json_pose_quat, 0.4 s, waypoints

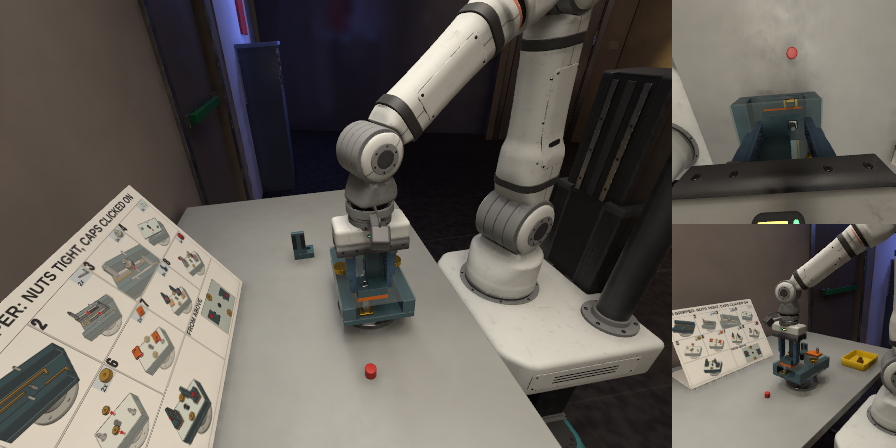R 388 110 118, 0 0 -100, 100 0 0, 50. Base. Camera 481 508 474, -9 -86 -51, -99 14 -6
{"arm": {"position": [0.388, 0.110, 0.118], "rotation": [0.001, 0.708, 0.707, -0.001], "gripper": 0.050}, "base": [0.000, 0.000, 0.000]}

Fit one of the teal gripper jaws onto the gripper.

{"arm": {"position": [0.388, 0.111, 0.117], "rotation": [-0.001, 0.708, 0.707, -0.003], "gripper": 0.065}}
